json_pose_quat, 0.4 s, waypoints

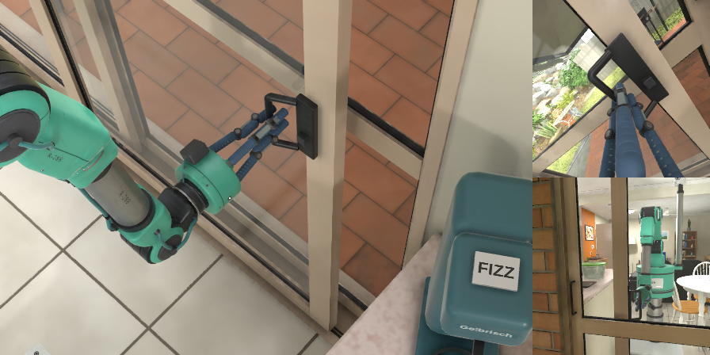R 782 -57 928, 100 -2 0, -2 -100 0, 22. Camera 180 -670 2204, 34 37 -86, 67 -74 -5
{"arm": {"position": [0.782, -0.057, 0.928], "rotation": [0.004, 0.707, -0.007, 0.707], "gripper": 0.022}}

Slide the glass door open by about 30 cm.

{"arm": {"position": [0.781, 0.036, 0.928], "rotation": [-0.001, 0.708, 0.001, 0.706], "gripper": 0.000}}
